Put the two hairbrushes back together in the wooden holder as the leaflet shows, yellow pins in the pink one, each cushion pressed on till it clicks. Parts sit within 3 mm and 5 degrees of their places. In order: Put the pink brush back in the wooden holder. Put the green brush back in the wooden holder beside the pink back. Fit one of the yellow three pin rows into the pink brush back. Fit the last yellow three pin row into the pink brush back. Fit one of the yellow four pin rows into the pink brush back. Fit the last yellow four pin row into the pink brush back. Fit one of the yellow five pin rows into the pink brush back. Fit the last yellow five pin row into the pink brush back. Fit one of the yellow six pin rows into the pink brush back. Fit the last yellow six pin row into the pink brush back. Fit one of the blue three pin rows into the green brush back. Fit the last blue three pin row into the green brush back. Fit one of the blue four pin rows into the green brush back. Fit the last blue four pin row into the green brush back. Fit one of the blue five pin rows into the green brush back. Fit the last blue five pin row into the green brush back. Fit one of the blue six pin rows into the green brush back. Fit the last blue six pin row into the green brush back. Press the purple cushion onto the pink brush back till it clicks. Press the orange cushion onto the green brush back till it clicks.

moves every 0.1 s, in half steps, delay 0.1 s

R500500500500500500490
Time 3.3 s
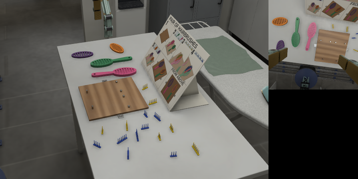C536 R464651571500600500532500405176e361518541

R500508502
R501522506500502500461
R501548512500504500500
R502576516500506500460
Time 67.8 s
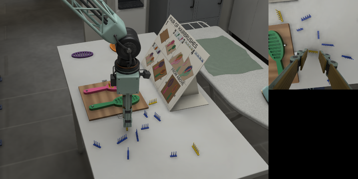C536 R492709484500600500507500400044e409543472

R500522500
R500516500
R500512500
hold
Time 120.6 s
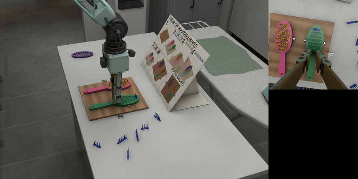C536 R480709519500600500532500405017e402541493

hold
hold
R500502500500502500516
hold
hold
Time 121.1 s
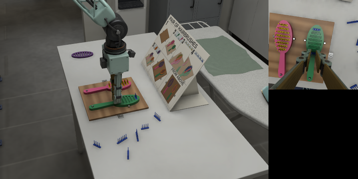C536 R480709519500600500531500405018e402541493

hold
hold
hold
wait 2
R500486500
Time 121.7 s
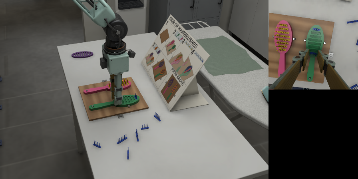C536 R480710519500600500531500405033e402541493

R500470498500498500500
R494448485500496500500
R489442466500494500500
R482458437500482502500
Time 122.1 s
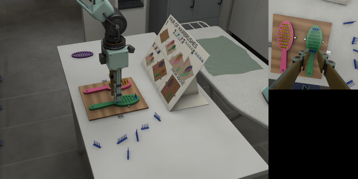C536 R479700516501600500534500406033e397535490

R477480411500470502500
R474498397499464502500
R471500396498462500503
R472504398498462500500
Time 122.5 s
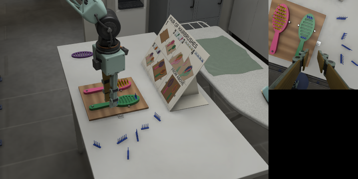C536 R474698496501600501556500417033e394528478

R473504395499464502500
R473502395497464503500
R472504398496464501500
R471506402496464501500
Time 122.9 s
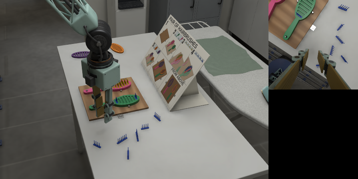C536 R468699474500600501576501435036e392524465

R474514407496466501500
R482530428497478503500
R488542453496490501500
R495540479
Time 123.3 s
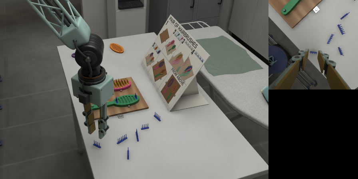C536 R464704459500600501587501450036e393525456

R498526492
R500510498498500500500
hold
hold
